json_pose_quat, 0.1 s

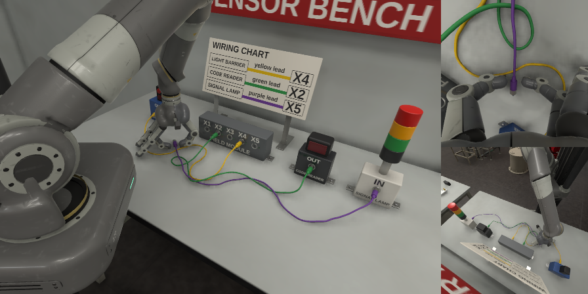R 202 508 5, 0 1 -100, -98 -21 0, 26, tips 0 -26 158, 30 123 158, 0 23 160, -30 122 159. Base. Camera 310 -327 568, 5 83 -56, 100 -4 3
{"arm": {"position": [0.202, 0.508, 0.005], "rotation": [0.004, -0.779, 0.627, 0.001], "gripper": 0.026, "thumb": [0.000, -0.026, 0.158], "index": [0.030, 0.123, 0.158], "middle": [0.000, 0.023, 0.160], "ring": [-0.030, 0.122, 0.159]}, "base": [0.000, 0.000, 0.000]}

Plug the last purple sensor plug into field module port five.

{"arm": {"position": [0.201, 0.512, 0.004], "rotation": [0.002, -0.779, 0.627, 0.000], "thumb": [0.000, -0.025, 0.157], "index": [0.030, 0.124, 0.157], "middle": [0.000, 0.024, 0.160], "ring": [-0.030, 0.125, 0.156]}}
